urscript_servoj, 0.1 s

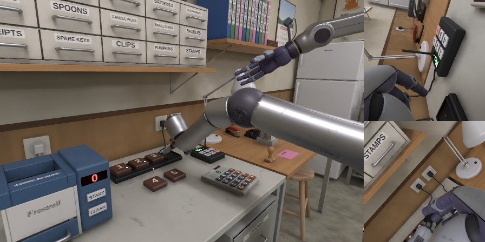R joints -26 18 95 149 -19 -67, 546 50 448, 38 86 -35, 75 -50 -42, 106, tips 16 -12 136, 28 115 137, 5 116 138, -18 116 134. L joints 9 66 64 -107 -30 8, 805 176 95, 70 1 -72, -14 98 -13, 65, tips 16 8 137, 28 -110 138, 5 -36 99, -11 -31 88. Camera 98 752 442, 73 -64 -24, -66 -75 2
servoj([-0.4498, 0.3158, 1.6574, 2.6073, -0.3399, -1.1739]) # right
rq_move(0) # right
set_thumb([0.016, -0.012, 0.136]) # right
set_index([0.028, 0.115, 0.137]) # right
set_middle([0.005, 0.116, 0.138]) # right
set_ring([-0.018, 0.116, 0.134]) # right
servoj([0.1565, 1.1436, 1.1193, -1.8633, -0.5175, 0.1467]) # left
rq_move(98) # left
set_thumb([0.016, 0.008, 0.137]) # left
set_index([0.028, -0.110, 0.138]) # left
set_middle([0.005, -0.036, 0.099]) # left
set_ring([-0.011, -0.031, 0.088]) # left

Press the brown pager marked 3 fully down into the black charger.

servoj([-0.4503, 0.3159, 1.6568, 2.6045, -0.3409, -1.1707]) # right
servoj([0.1436, 0.9995, 1.2997, -1.8659, -0.4997, 0.1548]) # left
rq_move(94) # left
set_thumb([0.016, 0.009, 0.137]) # left
set_index([0.028, -0.111, 0.138]) # left
set_middle([0.005, -0.036, 0.098]) # left
set_ring([-0.011, -0.031, 0.087]) # left
